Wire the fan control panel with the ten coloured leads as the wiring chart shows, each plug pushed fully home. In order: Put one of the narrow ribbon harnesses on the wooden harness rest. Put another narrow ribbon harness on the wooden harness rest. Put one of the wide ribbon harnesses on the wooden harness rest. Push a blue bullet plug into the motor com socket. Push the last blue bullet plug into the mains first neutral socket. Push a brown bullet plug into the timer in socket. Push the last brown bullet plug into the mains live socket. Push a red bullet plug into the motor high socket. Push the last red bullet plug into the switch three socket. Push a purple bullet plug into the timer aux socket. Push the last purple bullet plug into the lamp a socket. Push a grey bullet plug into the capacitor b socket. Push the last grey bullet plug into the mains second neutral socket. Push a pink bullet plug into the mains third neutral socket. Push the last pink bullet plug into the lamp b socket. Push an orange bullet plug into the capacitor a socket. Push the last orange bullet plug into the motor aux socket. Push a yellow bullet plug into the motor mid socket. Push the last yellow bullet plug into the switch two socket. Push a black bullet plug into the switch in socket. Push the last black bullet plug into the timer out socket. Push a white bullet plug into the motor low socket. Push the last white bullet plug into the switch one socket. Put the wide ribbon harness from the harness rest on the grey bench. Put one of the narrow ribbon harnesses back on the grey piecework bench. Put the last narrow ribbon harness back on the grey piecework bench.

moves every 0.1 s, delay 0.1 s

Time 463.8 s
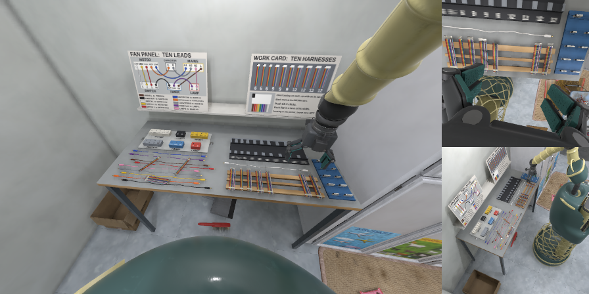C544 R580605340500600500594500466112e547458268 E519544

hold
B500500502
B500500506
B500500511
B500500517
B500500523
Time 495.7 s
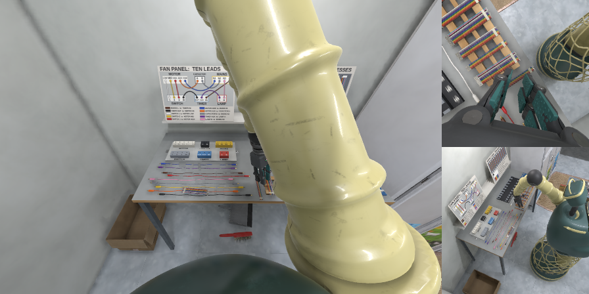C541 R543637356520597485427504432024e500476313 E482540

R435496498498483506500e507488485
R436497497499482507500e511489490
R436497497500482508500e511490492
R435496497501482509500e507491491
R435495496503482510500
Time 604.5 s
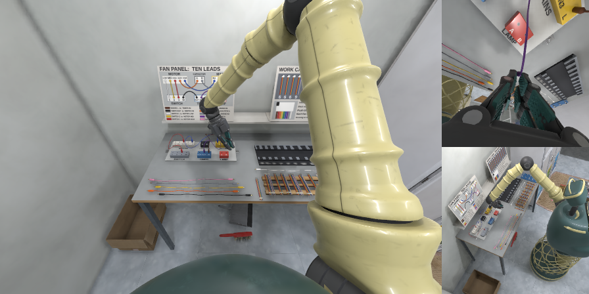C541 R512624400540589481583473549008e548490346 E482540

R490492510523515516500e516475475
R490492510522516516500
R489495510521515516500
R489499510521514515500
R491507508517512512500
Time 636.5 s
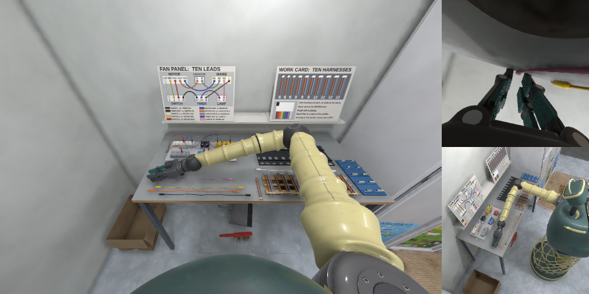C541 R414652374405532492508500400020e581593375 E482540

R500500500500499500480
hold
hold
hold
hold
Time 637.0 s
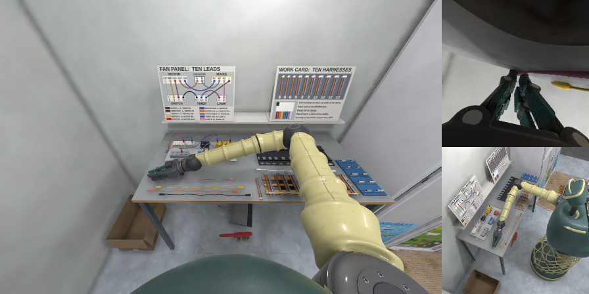C541 R414652374406532492509500400008e581593375 E482540

hold
R500495500
R500487500
R502473501501500499500
R505462503502499498500
R512462508505496495500
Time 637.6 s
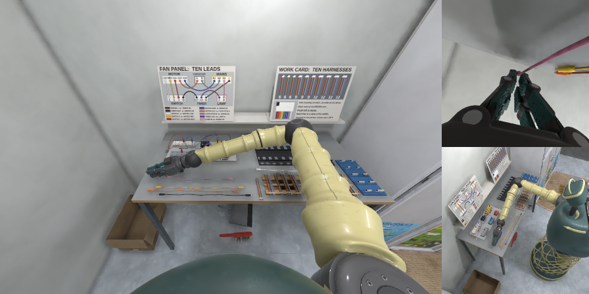C541 R415644374406532492509501400008e582587375 E482540

R520469514508493492500
R527479520511489489500e502430493
R532486524513487487500e499434490
R538489528515486485500
R543490531517485483500
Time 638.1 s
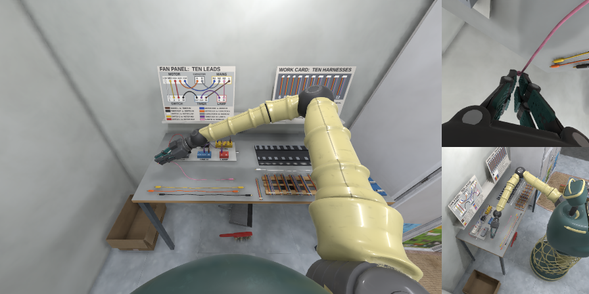C541 R428631384415550484527517405008e584554373 E482540

R547490533518484482500
R548491533519483481500e495446481
R548491532519483481500e494454482
R549491532519484481500
R549492531519483482500
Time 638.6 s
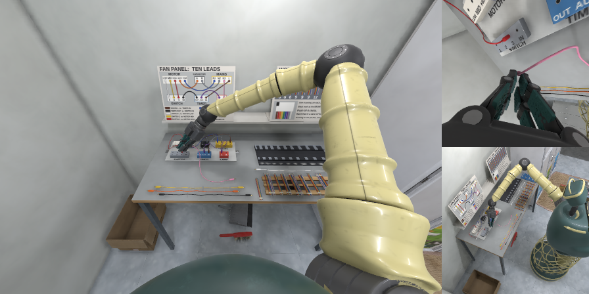C541 R454625401440579484561532427008e583525363 E482540

R549492531518483482500e493467483
R549493531518484481500e492469484
R548493531519484481500e491470483
R548493530520483482500e490471483
R549494530519483482500e491473483
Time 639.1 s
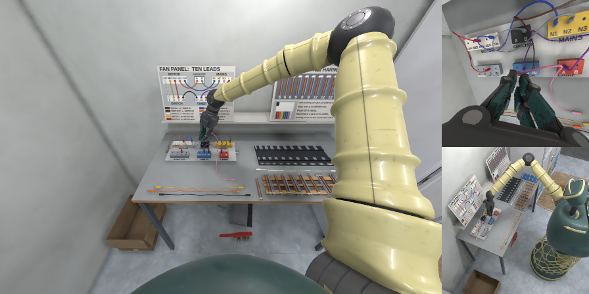C541 R481621417471596501588527461008e581507354 E482540

R550495531519484482500e491475484
R549497530518485482500e490477485
R543502526516486484500e489482489
R533511520513489488500e487489494
R522518513509493492500e485495499
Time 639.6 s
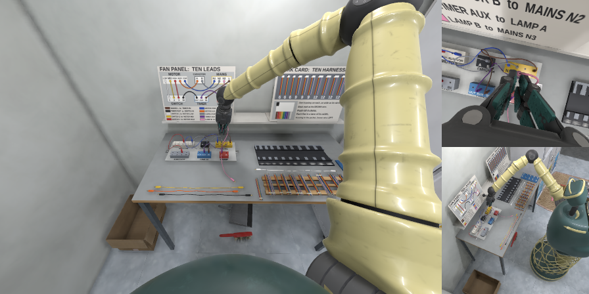C541 R506620432496596527600506493008e579496347 E482540

R511520506504497495500e487500503
R504516502e490503505
R501510500501499499500e494502503
R500505499e498501502
R500502499
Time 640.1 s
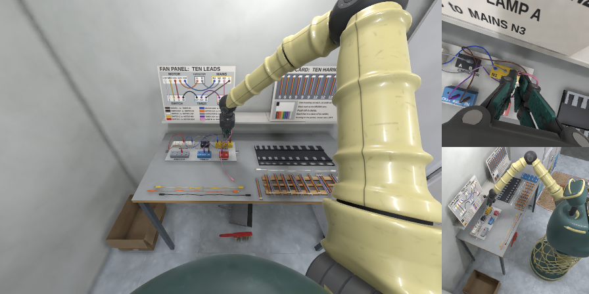C541 R511628434500595533600500498008e573496348 E482540

hold
hold
R500500500
hold
hold
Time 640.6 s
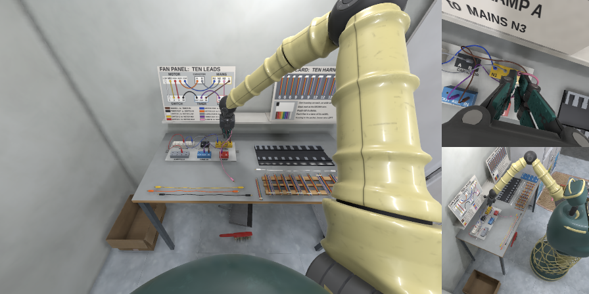C541 R511629434500595533600500498008e573496348 E482540

hold
hold
hold
hold
R500502499
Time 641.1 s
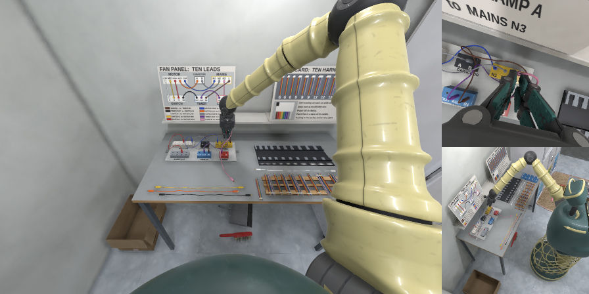C541 R511629434500595533600500498008e573496348 E482540

R500507499
R500516500
R500524501500501500500
R499526500e488511510
R499524499
